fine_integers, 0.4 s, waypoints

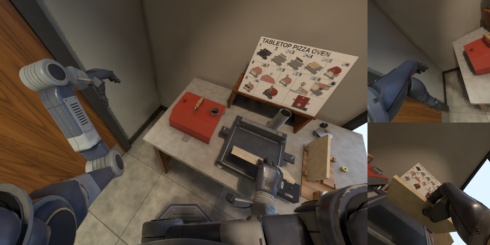R 314 -314 204, 69 -39 -61, 59 -19 78, 6, tips 15 30 125, 22 52 126, 4 51 125, -12 49 122, -28 49 109. L 549 296 376, 20 -4 -98, -96 17 -21, 96, tips 15 12 123, 21 -106 124, 4 -106 125, -13 -107 122, -28 -104 102. Base. Head 0 53. Camera 107 1 763, 59 0 -80, 0 -100 0
31386,-31400,20377,18900,12743,5020,605,1541,3029,12453,2194,5165,12609,431,5104,12483,-1240,4863,12199,-2754,4871,10923,54946,29604,37577,-19302,22953,-2403,9600,1504,1198,12309,2111,-10567,12423,401,-10620,12530,-1255,-10690,12154,-2815,-10437,10222,0,0,0,12,9318

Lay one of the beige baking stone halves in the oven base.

31218,-29534,17685,18836,12797,5135,0,1471,6184,11136,1887,3231,11723,481,4746,12295,-1156,4321,11917,-2763,4841,10966,54916,29581,37580,-19292,22949,-2397,9600,1501,1198,12309,2112,-10566,12423,401,-10620,12530,-1257,-10690,12154,-2817,-10436,10223,0,-2,3,26,9310
